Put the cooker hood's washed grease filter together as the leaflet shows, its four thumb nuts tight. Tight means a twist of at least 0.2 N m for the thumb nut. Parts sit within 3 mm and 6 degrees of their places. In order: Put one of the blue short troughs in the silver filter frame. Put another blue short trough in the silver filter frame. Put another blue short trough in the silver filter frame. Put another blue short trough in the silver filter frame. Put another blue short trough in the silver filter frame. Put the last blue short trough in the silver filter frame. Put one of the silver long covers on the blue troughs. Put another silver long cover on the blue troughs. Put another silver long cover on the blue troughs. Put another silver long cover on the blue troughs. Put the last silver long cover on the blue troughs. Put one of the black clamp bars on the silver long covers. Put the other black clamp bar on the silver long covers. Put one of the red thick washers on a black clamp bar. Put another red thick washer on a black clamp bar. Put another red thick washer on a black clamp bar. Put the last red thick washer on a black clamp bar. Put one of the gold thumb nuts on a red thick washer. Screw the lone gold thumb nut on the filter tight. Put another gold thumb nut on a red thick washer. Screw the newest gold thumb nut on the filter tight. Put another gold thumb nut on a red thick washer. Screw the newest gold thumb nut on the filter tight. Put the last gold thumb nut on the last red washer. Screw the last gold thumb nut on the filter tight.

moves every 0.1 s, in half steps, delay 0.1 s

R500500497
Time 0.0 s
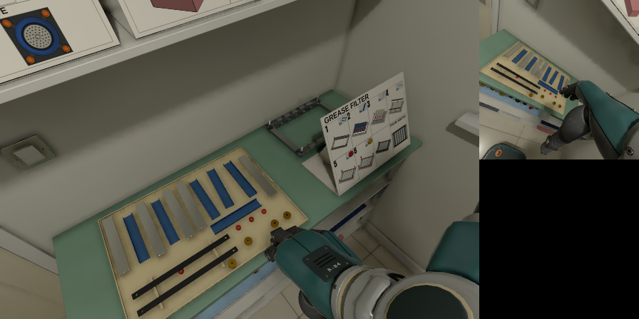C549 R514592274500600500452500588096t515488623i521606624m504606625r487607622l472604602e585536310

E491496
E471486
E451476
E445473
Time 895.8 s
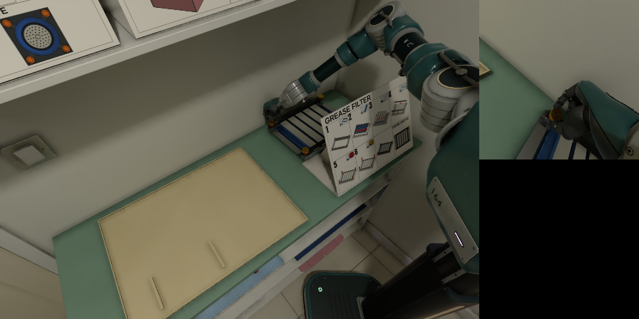C549 R521682462500600500432500574010t511529624i519562625m506545569r490542562l479541556e596575431

Rt501498499i500502499
Rt500497499i501503499
Rt498498500i503502500
Rt494500500i507499500
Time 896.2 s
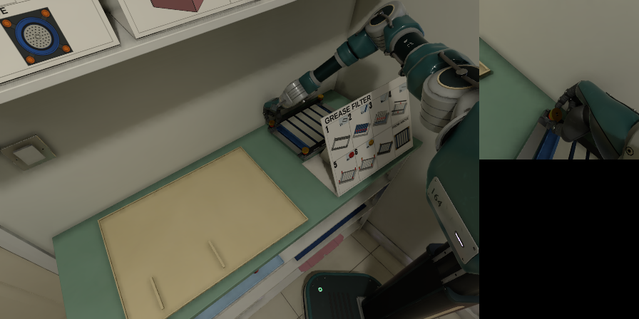C549 R521682462500600500432500574014t512526623i518565624m506545569r490542562l479541556e596575431

Rt490504500i510496500
Rt489507500i510494500
Rt493507500i505493500
Rt500509500i499492499
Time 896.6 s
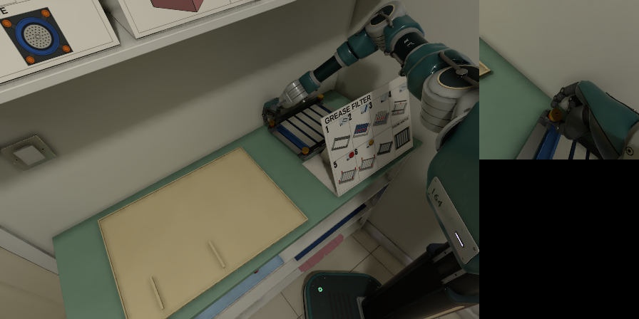C549 R521682462500600500432500574008t501530624i530561625m506545569r490542562l479541556e596575431

Rt507510499i494489497
Rt510511499i494489497
Rt510507499i495491497
hold
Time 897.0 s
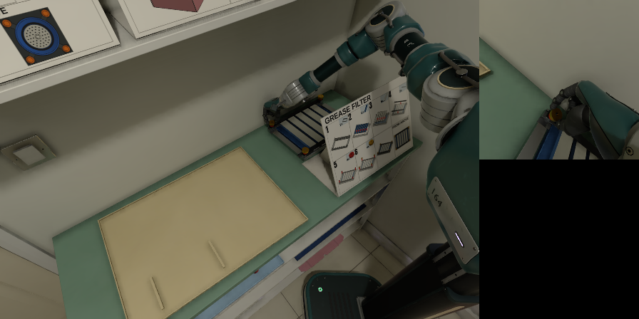C549 R521682462500600500432500574001t502534624i528557625m506545569r490542562l479541556e596575431

Ri495492497
Rt509507499
hold
Rt509508499
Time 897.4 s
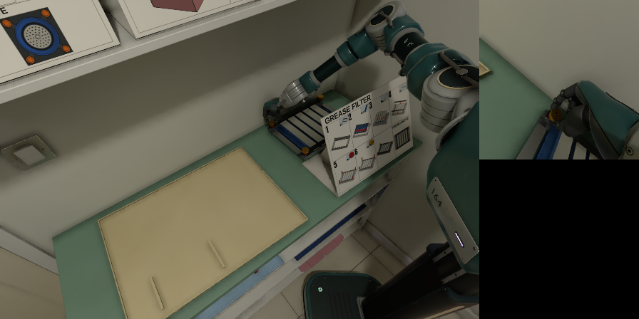C549 R521682462500600500432500574004t503532624i527558625m506545569r490542562l479541556e597575431

hold
hold
Ri496491496
Rt505509498i497492496
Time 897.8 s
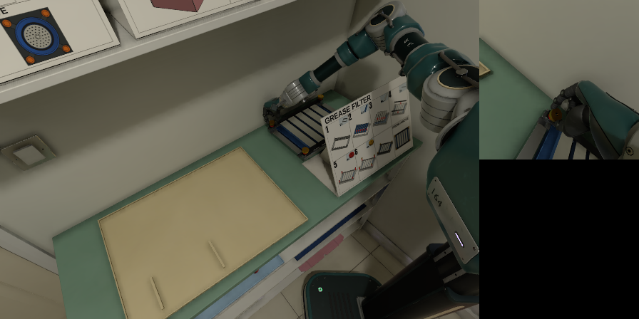C549 R521682462500600500432500574004t504532624i527559625m506545569r490542562l479541556e597575431

Rt501503499i500498498
Rt498498499i503502499
Rt499497500i502503500
Rt503495500i498504500
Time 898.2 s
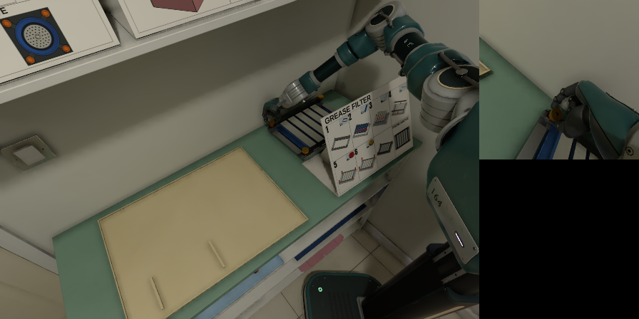C549 R521682462500600500432500574006t503531623i528561624m506545569r490542562l479541556e596575431

Rt508494500i492505500
Rt511495500i489504500
Rt499500500i501500500
Rt500501501i499501501m500499502r500499501
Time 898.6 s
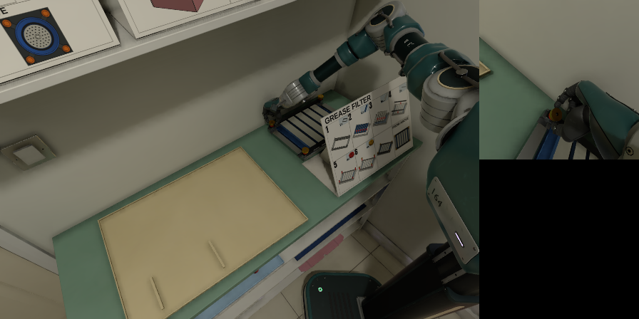C549 R521682462500600500432500574015t512525624i519566625m506545569r490542562l479541556e596575431

Rt504500501i496502501m500499505r500498504l500498503
hold
Rt505506500i495500500
Ri498495500l500500501
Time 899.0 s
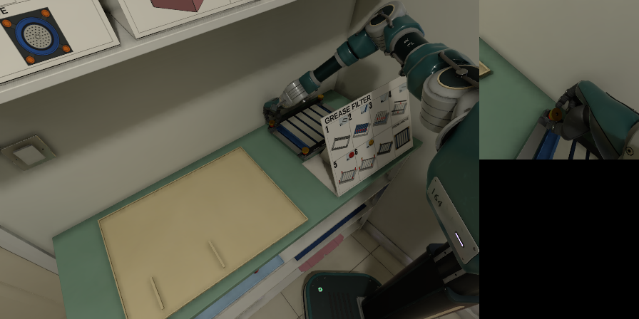C549 R521682462500600500432500574015t514526625i517568626m507543574r490540566l479539559e596575431

Rt500503500
Rt500500499i500494500
Rt500505499i500496499
Rt501510498i501493498m500500499r500500498l500500499
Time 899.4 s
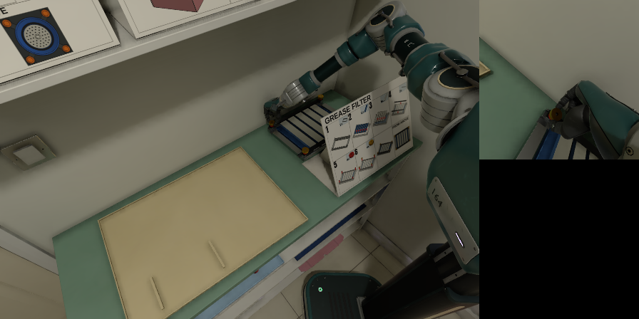C549 R521682462500600500432500574012t515527625i515564626m507543574r490540566l479539559e597575431

Rt501514497i501490497m500500497r500500497l500500497
hold
Rm500500497r500500497l501500497
Rt501512497m500500497r500500497l501501498
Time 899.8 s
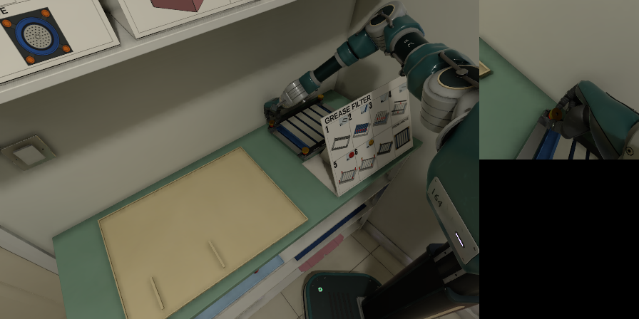C549 R521682462500600500432500574010t515529625i515564626m507544571r490540563l479539557e596575431

Rm500500497l500501498
Rm500500497r500501497l500500498
hold
Rm500500497r500501497l500500498
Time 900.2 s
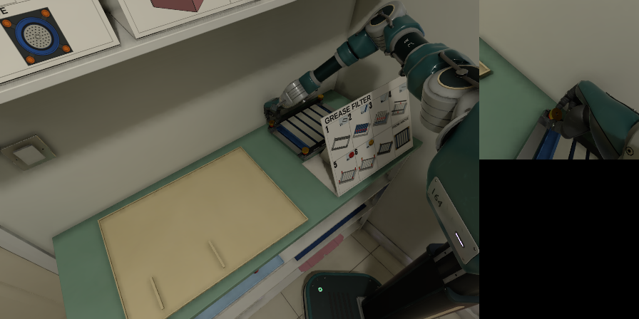C549 R521682462500600500432500574010t515529625i515564626m507544568r490541560l479540554e596575431

hold
Ri502490497m500500497r500501498l500501498
hold
hold
Rm500501498r500501499l500501499
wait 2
